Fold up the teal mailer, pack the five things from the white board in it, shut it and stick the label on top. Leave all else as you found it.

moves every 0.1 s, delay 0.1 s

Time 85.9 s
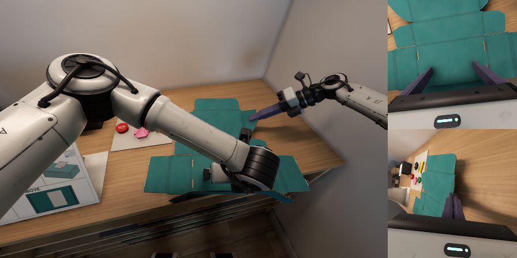C548 R561608362429568520571568519002e619552277 L529622305500594535600500501128e462533303 E500549

R502479491517498506500
R501479489517498506500 L500509500
R497479488517496506500 L495509500
R491480487516495506500 L490509501499501500500
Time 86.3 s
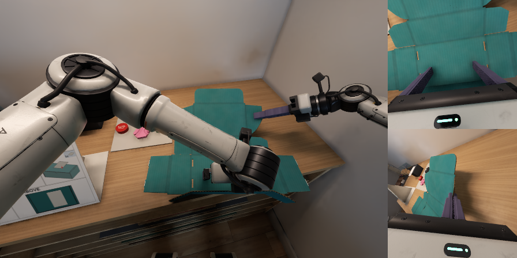C548 R562600357424555534565565539002e628552263 L529621305500594535600500501128e461533303 E500549

R487482486516494506500 L485509501
R486483484515494506500 L483509501
R486484481514492506500 L483509502
R486486480513491505500 L483509502
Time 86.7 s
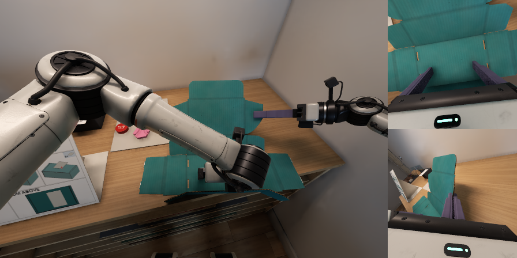C548 R557592351418540540557557560002e633553254 L524621306500594535600500501127e458532304 E500549

R486492487508493503500 L482510502
R486497496e498501505 L483509502500500500500
R491500500e498499507 L488510502
R496500499
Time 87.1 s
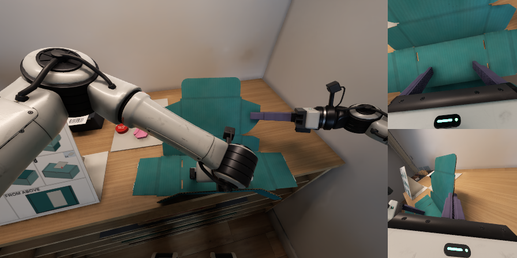C548 R551589347414533539551551570002e633554251 L519621306499594535600500502127e453532305 E500549

L495509501
hold
R499499499498497501500
R500497494501491502500
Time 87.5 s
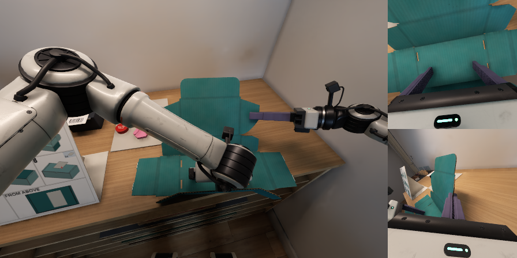C548 R551589347414532539551551570002e633553251 L519621306499594535600500502127e452531305 E500549

R501495488505485503500
R501495484506483503500
R501496481506482502500
R501498478504480501500
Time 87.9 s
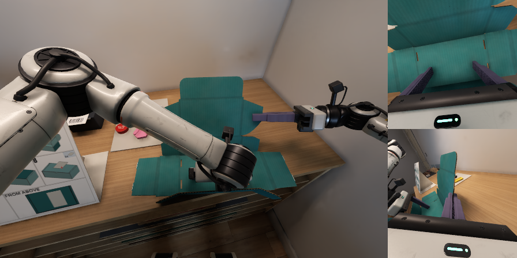C548 R552587342407526525534545583003e632556253 L519621306499594535600500502127e452531305 E500549

R501500477503479500500
R500503477502479500500
R500506478500479500500
R500512478499478499500
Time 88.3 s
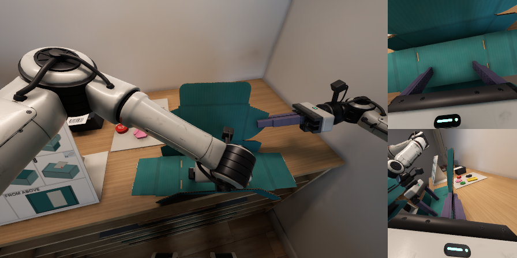C548 R553587334403524501510537592006e628559259 L519622306500594535600500501127e452531305 E500549

R500518477498478496500
R500528476498479494500
R500535478498481493500
R500525486497487494500
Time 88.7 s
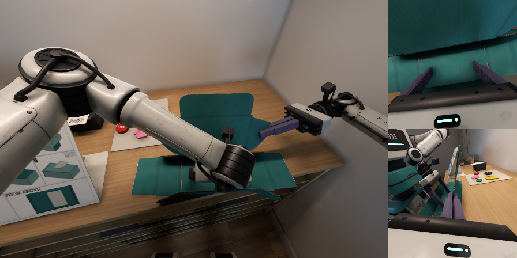C548 R553592326407525474483534593003e622562269 L519622306500594535600500501127e452532305 E500549

hold
hold
R499507499497500496500
R499499510492507496500
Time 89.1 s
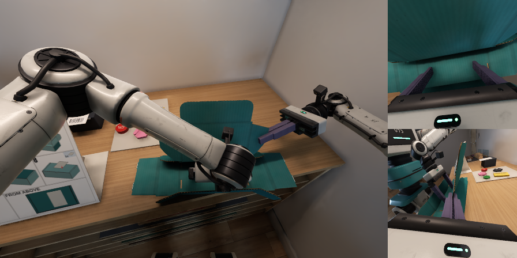C548 R553595324409527467478535591002e618563273 L519622306500594535600500501127e452532305 E500549

R498490522486513496500
R497489530482515497500
R497495531480515499500
R497500531480515499500
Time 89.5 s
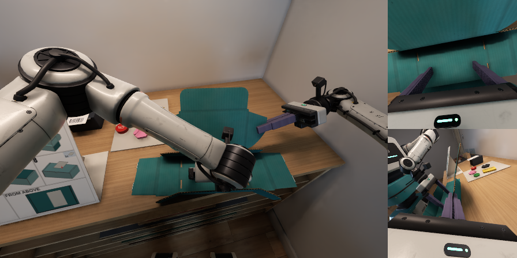C548 R553590333406526478495553585003e618562273 L519621306500594535600500501127e452532305 E500549

R496503531480515498500
R496506532480515497500
R496508532480515497500
R496511531481515494500
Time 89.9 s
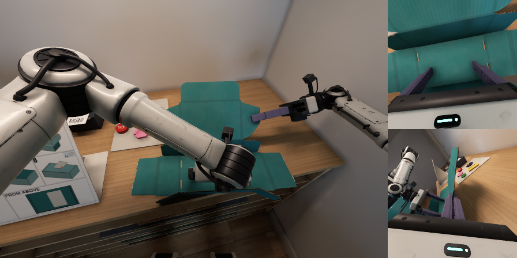C548 R552592346404525491513574566003e614561278 L519621306500594535600500501127e452531305 E500549

R497513529482514493533
R499509519489510495500
R500503509496505499500
hold
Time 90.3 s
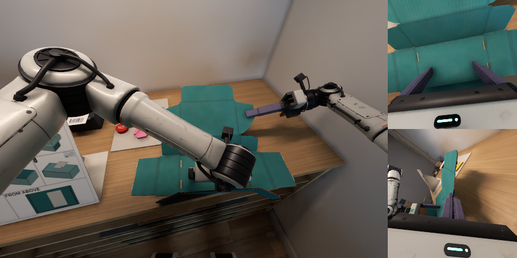C548 R551596355406533499528583547003e611560282 L519622306499594535600500502127e452531305 E500549

hold
hold
R501503499501500500500
R506510491508496501500
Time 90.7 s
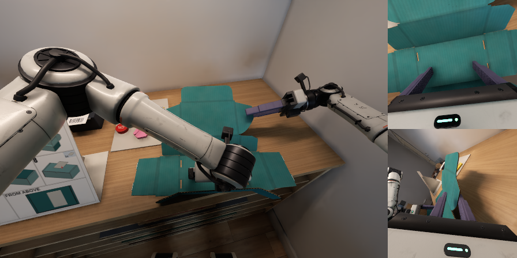C548 R551596355405532500528584547036e611560282 L518622306499594535600500502127e452532305 E500549

R512517483515492502500
R515520480518491503500
R514519481517491503500
R509512489511494502500
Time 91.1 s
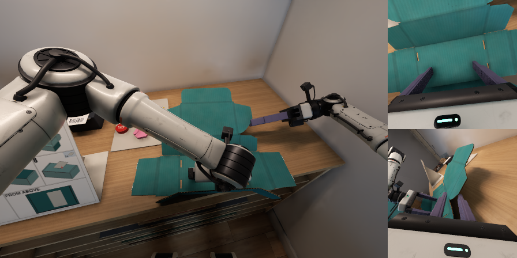C548 R556602348404529497520572567036e613564279 L518622306499594535600500502127e452532305 E500549

R503504497
hold
hold
R498506494503492498500
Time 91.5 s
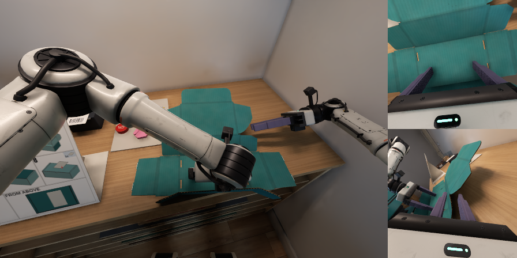C548 R558604346404528495516567572036e612565278 L518622306499594535600500502127e452532305 E500549

R497513487506483497500
R495515485507480498500
R492513485507481498500
R482512486505486495500
